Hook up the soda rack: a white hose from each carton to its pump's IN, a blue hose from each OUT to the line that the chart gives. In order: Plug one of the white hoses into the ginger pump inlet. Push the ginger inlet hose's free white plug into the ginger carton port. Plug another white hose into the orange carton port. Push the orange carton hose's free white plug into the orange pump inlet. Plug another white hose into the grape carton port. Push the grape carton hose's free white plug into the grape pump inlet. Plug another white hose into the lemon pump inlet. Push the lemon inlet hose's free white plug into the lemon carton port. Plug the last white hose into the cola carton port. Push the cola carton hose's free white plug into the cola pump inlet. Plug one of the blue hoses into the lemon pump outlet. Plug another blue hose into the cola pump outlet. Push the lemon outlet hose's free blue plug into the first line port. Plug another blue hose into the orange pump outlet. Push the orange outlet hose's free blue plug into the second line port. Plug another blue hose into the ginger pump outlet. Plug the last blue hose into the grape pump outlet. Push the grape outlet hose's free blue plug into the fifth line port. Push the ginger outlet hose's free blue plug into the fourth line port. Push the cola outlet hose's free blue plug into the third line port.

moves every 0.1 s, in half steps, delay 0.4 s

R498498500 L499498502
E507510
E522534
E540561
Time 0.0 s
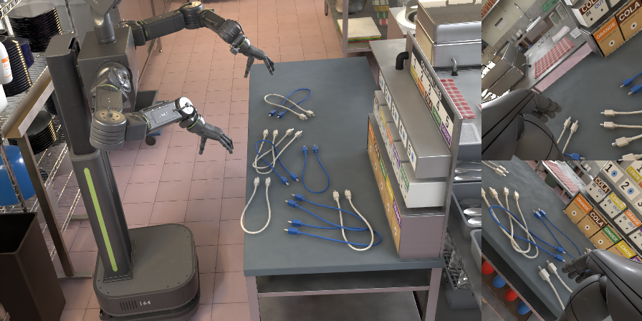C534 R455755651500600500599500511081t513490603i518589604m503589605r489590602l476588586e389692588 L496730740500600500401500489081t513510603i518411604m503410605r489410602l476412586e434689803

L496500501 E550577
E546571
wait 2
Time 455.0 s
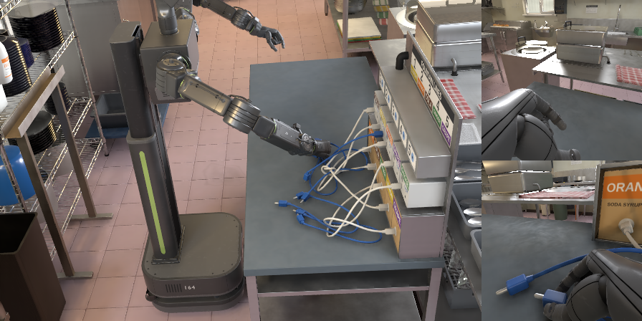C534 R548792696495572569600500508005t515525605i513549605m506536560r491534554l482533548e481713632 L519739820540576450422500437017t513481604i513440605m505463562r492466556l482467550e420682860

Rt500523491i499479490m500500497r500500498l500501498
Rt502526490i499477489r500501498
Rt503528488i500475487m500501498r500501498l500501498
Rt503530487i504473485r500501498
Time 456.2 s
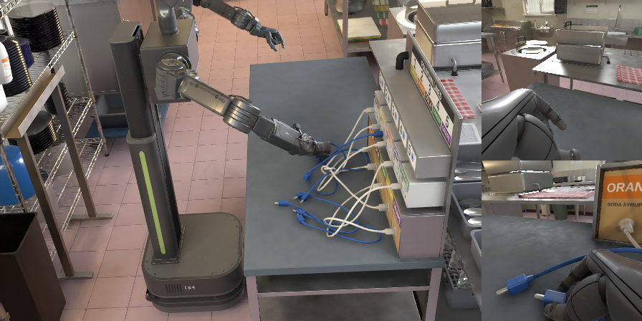C534 R547792696495572569600500508005t514525605i513549605m506538553r492536547l482535543e481712631 L519739820540576449422500437017t513481604i513440605m505463562r492466556l482467550e420682860

R482452486506532513500t502521492i503480491e443530456
R484462482506536515500t503524491i504477489
R484466480506540515500t503526489i505475487
R484470480506542517500t503528488i506472486
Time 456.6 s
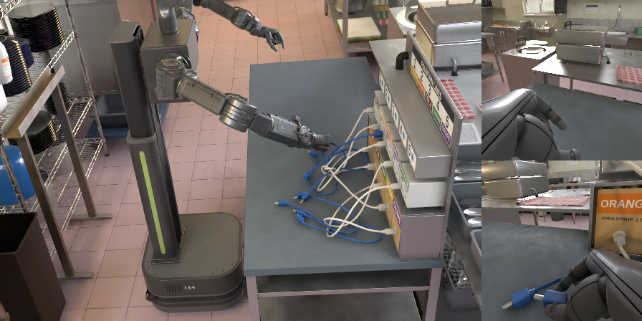C534 R547783696497571570600502503006t514525605i514549606m506538552r492537547l482535543e477709627 L519739820540576449422500437017t513481604i513440605m505463562r492466556l482467550e420682860

R484470480506542517500t503529487i506472485
R484470480506540515500
R484470480506540515500t503528488i505473486
R486470480506540515500t503520493i504480492
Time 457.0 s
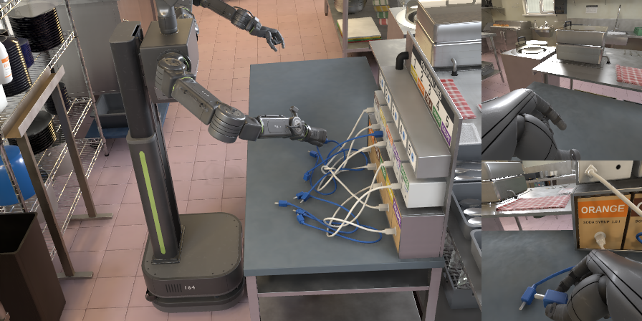C534 R545776694504569572598510484005t514526604i513549605m506538552r492537547l482535543e468714620 L519739820540576449422500437017t513481604i513440605m505463562r492466556l482467550e420681860

R489466479508542515500t502514496i502486495
R494464481510542515500t502516495i503484494
R500462480512542513500t502514496i503485494
R503462477514540513500
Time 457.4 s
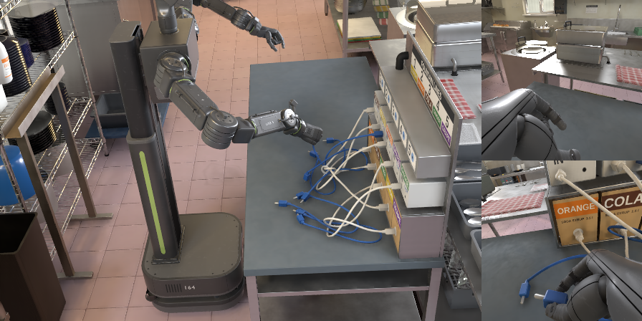C534 R543772690514568572591520463005t513526604i513549606m506538552r492537547l482535543e463716617 L519739820540576449422500437017t513481604i513440605m505463562r492466556l482467550e420681860

R505464477513540511500e504488498
R507464475513540511500
R505464475513542511500
R505462473514542513500
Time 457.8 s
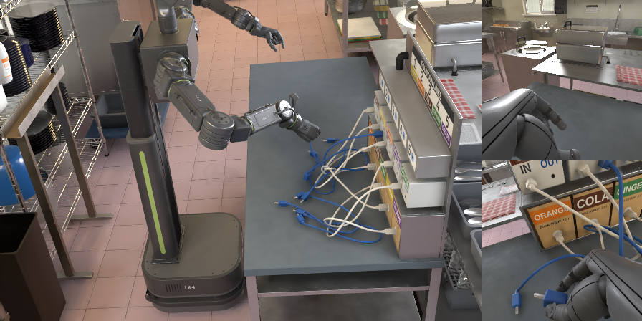C534 R542766687525566571578529445006t514525605i514550606m506538552r492537547l482535543e461716616 L519739820540576450422500437017t513481604i513440605m505463562r492466556l482467550e420682860

R505464475512542513500
R507462475511540511500
R513464476509540509500t503516495m500500501
R519464476507542507500i501486495
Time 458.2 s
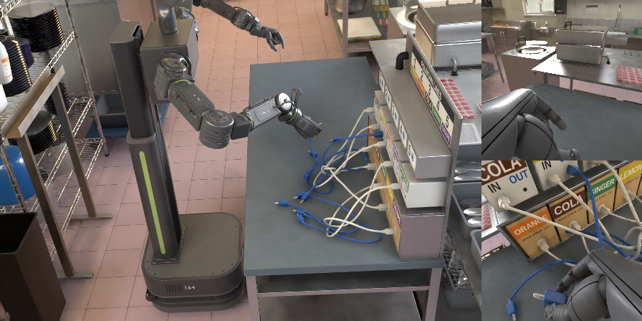C534 R544761683537563569562538431006t514525605i514549606m506538552r492537547l482535543e461714615 L519739820540576450422500437017t513481604i513440605m505463562r492466556l482467550e420682860

R527466477502544504500
R534464480500544502500
R542466481496544500500t502517495i503484494e546492533
R550468480494544499500t502518494i503482492
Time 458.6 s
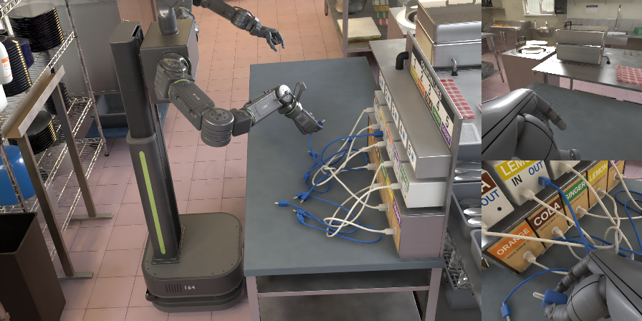C534 R546755679548561563543546422006t514525605i514549606m506538552r492537547l482535543e463713616 L519739820540576450422500437017t513481604i513440605m505463562r492466556l482467550e420682860

R562472483494540499500t502516495i503483493e560478545
R573478485492536497500t502519494i504480492e564466551
R587486488492530497500t502522492i504478490
R602492492492526497500t502524490i505476488e571476572
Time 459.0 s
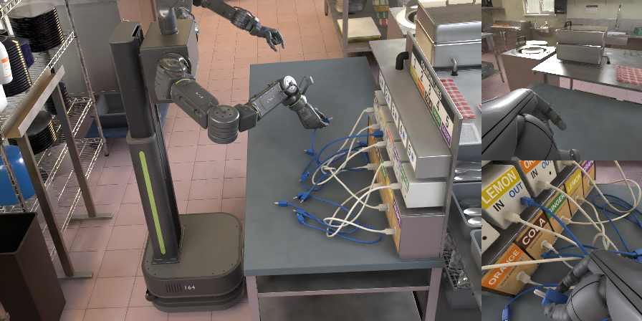C534 R551749675560562551522548415005t514526605i513550606m506538553r492537547l482535543e468712619 L519739820540576450422500437017t513481604i513440605m505463562r492466556l482467550e420682860

R606498494492520499500t503527488i506473486
R600502496494514499500t503528487i506472485
R582502498i506472485
R564502496t502528488
